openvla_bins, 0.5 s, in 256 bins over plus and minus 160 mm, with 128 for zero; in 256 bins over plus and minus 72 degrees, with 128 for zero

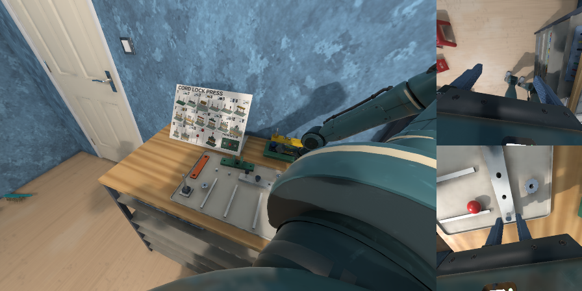R 284 144 592, 0 79 62, 38 -57 73, 28. L -448 246 145, -14 71 69, 62 -48 62, 110. Base. Head -42 38. Camera 1360, 0 -79 -62

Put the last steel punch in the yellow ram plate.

128 135 134 128 128 128 64 128 128 128 128 128 128 254 128 128 128 128 128
